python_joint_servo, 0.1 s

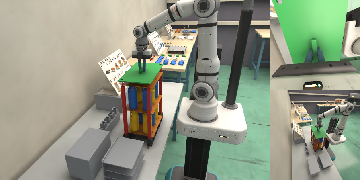R joints 105 0 117 0 63 -105, -36 -369 446, 0 0 -100, 0 100 0, 15. Torso joints 553. Base. Camera 1071 -20 868, -85 -31 -43, -32 95 -5
arm.servo_j([1.826, -0.007, 2.047, 0.002, 1.105, -1.828])
arm.gripper.move(0.015)
torso.move(0.553)
base.move(0.000, 0.000, 0.000)

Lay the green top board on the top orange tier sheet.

arm.servo_j([1.833, 0.000, 2.063, 0.000, 1.082, -1.834])
arm.gripper.move(0.000)
